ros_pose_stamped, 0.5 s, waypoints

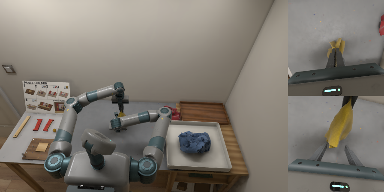R 528 -13 90, 47 3 -88, 6 -100 0, 76. L 638 -17 179, 0 0 -100, 6 -100 0, 4. Base. Camera -354 -232 1349, 71 2 -70, 5 -100 2
right_pose: {position: {x: 0.5282, y: -0.0130, z: 0.0905}, orientation: {x: -0.970, y: -0.029, z: -0.241, w: 0.008}}
right_gripper: {position: 0.0761}
left_pose: {position: {x: 0.6376, y: -0.0171, z: 0.1787}, orientation: {x: 1.000, y: 0.029, z: -0.001, w: 0.002}}
left_gripper: {position: 0.0043}
base: {forward: 0.0000, left: 0.0000, turn_left: 0.000}

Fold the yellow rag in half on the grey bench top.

right_pose: {position: {x: 0.5406, y: -0.0135, z: 0.0974}, orientation: {x: -0.970, y: -0.026, z: -0.243, w: 0.004}}
left_gripper: {position: 0.0000}
